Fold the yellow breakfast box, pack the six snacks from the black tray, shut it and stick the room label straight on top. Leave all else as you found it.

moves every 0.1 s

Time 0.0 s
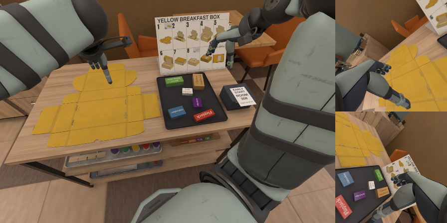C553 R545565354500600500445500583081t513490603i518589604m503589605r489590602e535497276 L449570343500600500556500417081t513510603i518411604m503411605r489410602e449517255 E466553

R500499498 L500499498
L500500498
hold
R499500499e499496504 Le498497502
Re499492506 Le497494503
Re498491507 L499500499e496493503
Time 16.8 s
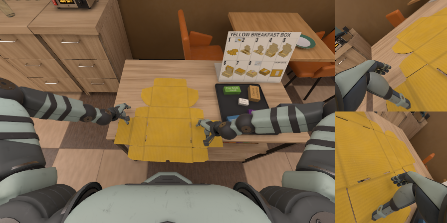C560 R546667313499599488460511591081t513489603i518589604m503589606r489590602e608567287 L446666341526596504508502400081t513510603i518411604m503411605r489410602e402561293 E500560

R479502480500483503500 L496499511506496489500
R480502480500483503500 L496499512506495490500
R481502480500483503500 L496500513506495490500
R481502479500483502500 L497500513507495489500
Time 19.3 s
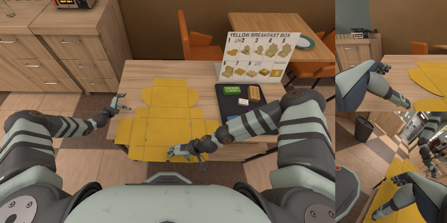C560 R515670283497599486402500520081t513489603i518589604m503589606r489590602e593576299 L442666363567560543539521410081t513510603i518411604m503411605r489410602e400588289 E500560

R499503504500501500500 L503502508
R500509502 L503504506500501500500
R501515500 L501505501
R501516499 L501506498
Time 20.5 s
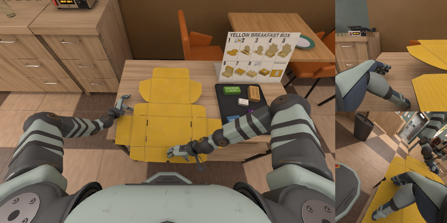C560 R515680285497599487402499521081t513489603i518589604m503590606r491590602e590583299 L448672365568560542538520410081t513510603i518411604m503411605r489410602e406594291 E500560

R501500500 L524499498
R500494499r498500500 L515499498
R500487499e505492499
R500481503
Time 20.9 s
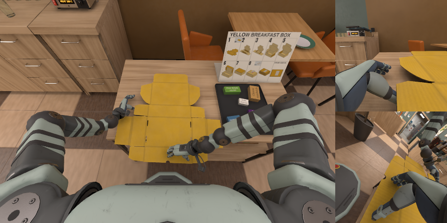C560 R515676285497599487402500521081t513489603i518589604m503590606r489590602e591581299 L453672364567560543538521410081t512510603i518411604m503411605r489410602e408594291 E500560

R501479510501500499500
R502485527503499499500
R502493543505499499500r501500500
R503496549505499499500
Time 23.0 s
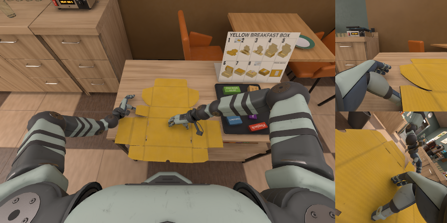C560 R517675327497600501401497517081t513489603i518589604m505589605r490590602e584575304 L452672365567560543538521410081t512511603i518411604m503411605r489410602e408595293 E500560

hold
Rm495502502 Lt502499500
L505498501
L511496502t502500500
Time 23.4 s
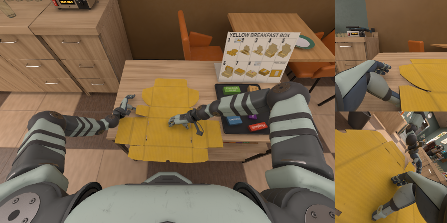C560 R517675327497600501401497516081t512489603i518589604m504589605r490590602e584575304 L453672365567560543538521410081t513510603i518411604m503411605r489410602e408595293 E500560

L517489502501500503500t501501500
L519479500503499507500
L521474498504498512500
Rm495503500 L522474498505496515500
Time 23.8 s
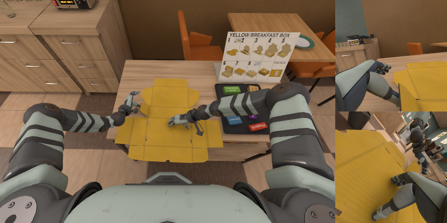C560 R517675327497600501401496516081t512489603i518589604m504589606r490590602e584575304 L462663365558566547537530412081t512511603i518411604m503411605r489410602e409589296 E500560

L526478498504495517500t501500500
Rt500502500 L531485498502495517500
L534497498500495514500t502500500
L534510498499496509500e525514508
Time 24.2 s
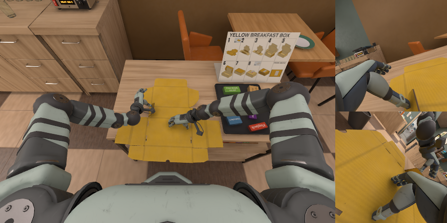C560 R517675327497600501401497516081t512489603i518589604m503590605r490590602e584575304 L475659364538576553535541416081t512510603i518411604m503411605r489410602e417584302 E500560

Rm495502501 L529520499499498504500
L522525500499499501500
Rt500503501 L515520500
L506510500
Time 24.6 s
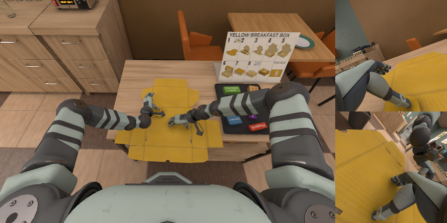C560 R517675327497600501401497516081t513490603i518589604m503591605r490590602e584575304 L483668364536577552535541416081t514510603i518411604m503411605r489410602e426593303 E500560

Rt500504501m495501501 L496495500
Rt500505501 L485480500
L475474502501501498500t499499500
Rt500505501m495500501 L468480502501502495500
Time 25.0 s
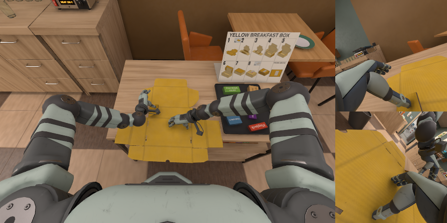C560 R517675327497600501401497516081t513490603i518589604m503591605r490590602e584575304 L476660364538576553535541416081t514510603i518411604m503411605r489410602e420587303 E500560

Rt500505501 L463491503500504490500t499500500
L461501504499505485500t499501500e470499484
R503501502499503498500t500503500 L469496501498506491500
R507485504498507501500m496499501 L486482496498507505500
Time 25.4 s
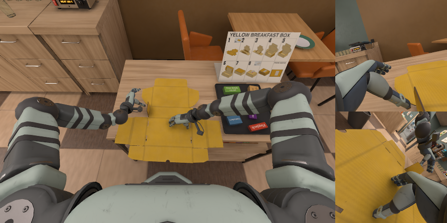C560 R518674327498600500402498519081t513493603i518589604m500592606r490590602e585574304 L463657364551572547533534412081t513511603i518411604m503411605r489410602e409583297 E500560

R511477506498511504500m498497501 L499473490499509513500
R517482507498514508500t500497500m501498500 L503475480499511515500
R519493508498515509500t500496500m502499500 L505484472498513513500
R519498509497516510500m502499499e523514484 L507496466497516509500
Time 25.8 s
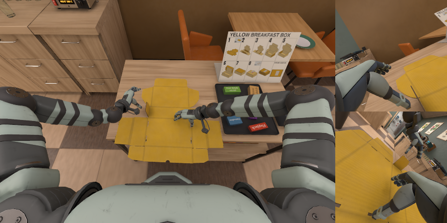C560 R524668331486599499409488539081t513490603i518589604m501590606r490590602e594572298 L464648355544582537510537407081t513511603i518411604m503411605r489410602e403569294 E500560

R519499511497516510500m502500499 L508504463497518506500
R519500511498516510500m502500500 L508506461497518505500
R519499511498516510500 L508505459497518505500
R519499510498516510500 L509505458497518505500e492495494
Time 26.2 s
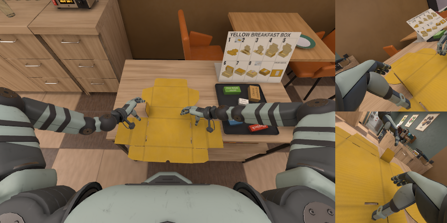C560 R532668336471596500424477560081t513490603i518589604m503590605r490590602e603577291 L467651337545587521482532407081t513511603i518411604m503411605r489410602e399566291 E500560

R519499510498516510500 L510505459497518505500
R518499510498515510500 L509506461497518505500
R518500509498515510500 L509507465498518505500
R518500509498516510500 L511508469499518506500
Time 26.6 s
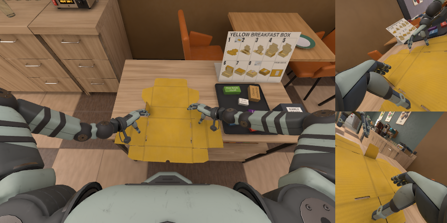C560 R540667341457590505444469577081t513490603i518589604m503590606r490590602e608582285 L471654321541591506455526415081t513511603i518411604m503411605r489410602e398564290 E500560

R518500509498516510500 L513510472499518506500
R518500510498516510500 L513511474499518506500
R518500510497516510500 L513511475500518507500
R518499510498516510500 L513511476500518507500
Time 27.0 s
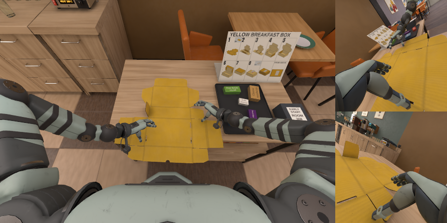C560 R547667346446583513469466589081t513490603i518589604m503590606r490590602e611586280 L477659309532595496431520431081t513511603i518411604m503411605r489410602e404563295 E500560

R517499510498516510500 L514511476500518507500
R516499509498516509500 L513510476500518507500
R517499509498516509500 L513509477501518506500
R517499509498515510500 L513509477501518506500
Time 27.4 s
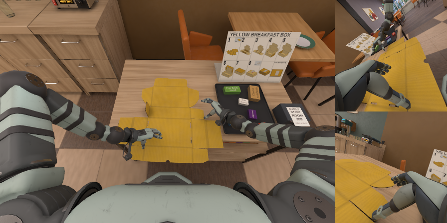C560 R555667351439575524497467594081t513490603i518589604m503590606r490590602e612590277 L482663299520597490413513452081t513511603i518411604m503411605r489410602e413562301 E500560

R516499508498515510500 L514510477500518507500
R516499509498516510500 L514510477500518507500
R517499508497516510500e500509494 L514510477500518506500
R517499508498516510500e500509493 L513510476500517506500
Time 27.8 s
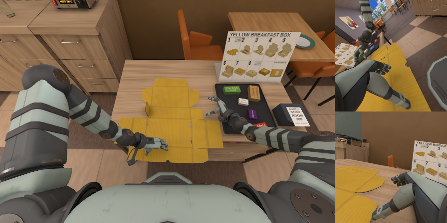C560 R562666355435567537524472593081t513490603i518589604m503590606r490590602e612593274 L488668289507599486403504478081t513511603i518411604m503411605r489410602e426563306 E500560

R517500508498516509500 L509508481501513505500
R516500509498516509500 L504503491501507503500
R511499507498512507500
R504499503499506503500
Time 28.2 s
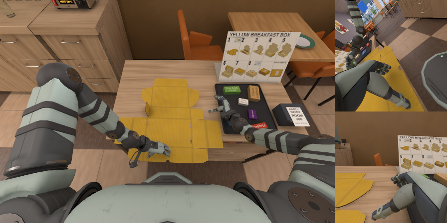C560 R568666359436560548545479587081t513490603i518589604m503590606r490590602e612596273 L490670286501599486401500487081t513511603i518411604m503411605r489410602e433563308 E500560

hold
hold
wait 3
R498499498 L498500498
hold
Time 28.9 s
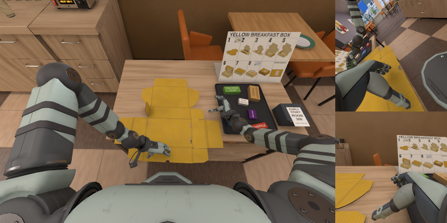C560 R568666359436560548545479587081t513490603i518589604m503590606r490590602e612596273 L490670286502599486401500487081t513511603i518411604m503411605r489410602e433563308 E500560

hold
hold
R499501501 L499508498
R499504502 L499516497
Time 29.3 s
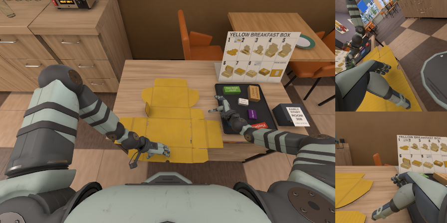C560 R568667359436560548545479587081t513490603i518589604m503590606r490590602e612596273 L489672285501599486401500487081t513511603i518411604m503411605r489410602e433564308 E500560

R498506502 L499517498
R499506501 L500515500500499500500
R499505499 L500514501
R499506498 L500512502500500500500
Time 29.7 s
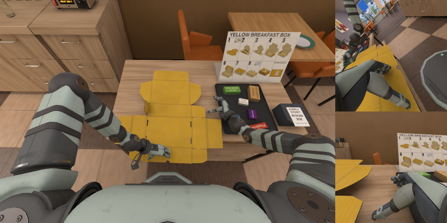C560 R568670360436560548545479587081t513490603i518589604m503590606r490590602e610598274 L490678285502599486401500486081t513511603i518411604m503411605r490410602e434571308 E500560

R499506499 L499507501
R497506499 L499503500
R489503499
R480501500
